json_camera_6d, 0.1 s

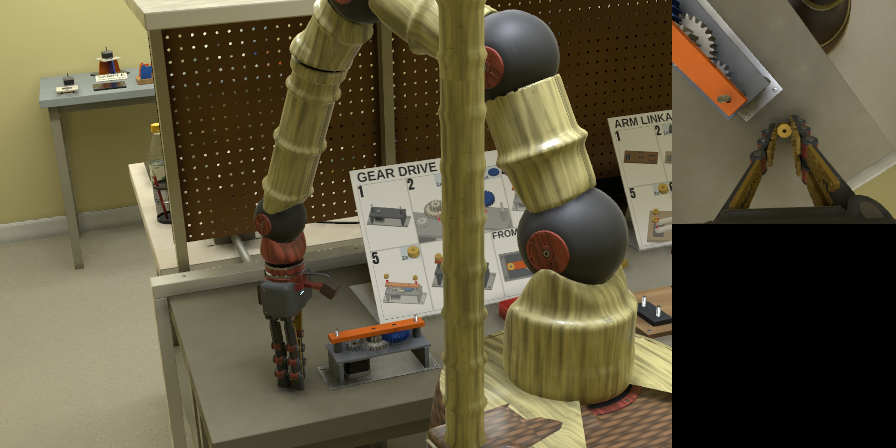R -69 249 1510, 6 94 34, -37 34 -86, 20. Base. Camera 783, -5 -93 -35
{"arm": {"position": [-0.069, 0.249, 1.510], "rotation": [0.925, 0.072, -0.373, -0.374, 0.342, -0.862], "gripper": 0.020}, "base": [0.000, 0.000, 0.000]}

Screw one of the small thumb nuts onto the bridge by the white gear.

{"arm": {"position": [-0.071, 0.228, 1.503], "rotation": [0.977, 0.012, -0.211, -0.201, 0.351, -0.914], "gripper": 0.013}, "base": [0.000, 0.000, 0.000]}
